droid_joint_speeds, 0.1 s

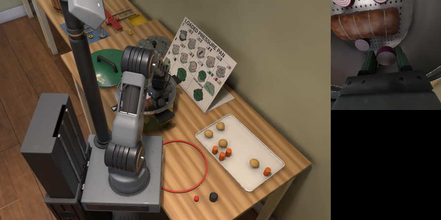R joints -77 33 111 0 36 127, 158 415 112, 0 0 -100, 77 64 0, 47. Torso joints 543. Base. Camera 219 -582 1254, -2 64 -77, 100 3 0

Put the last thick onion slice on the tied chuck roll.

[0.00, 0.38, -0.05, 0.00, -0.33, 0.00, 0.54, 0.000, 0.000, 0.000, 0.00]
